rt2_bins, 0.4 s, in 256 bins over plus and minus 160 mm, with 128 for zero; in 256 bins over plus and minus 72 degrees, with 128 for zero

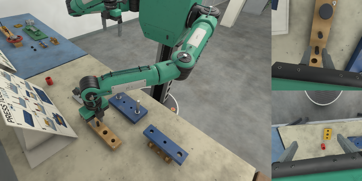R 390 -169 269, 0 0 -100, 0 100 0, 110. L 784 107 52, 1 0 -100, -100 9 -1, 29. Camera 997 453 631, -59 -41 -70, -61 79 6

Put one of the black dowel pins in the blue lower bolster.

0 128 128 128 128 128 128 0 127 129 125 128 129 127 245
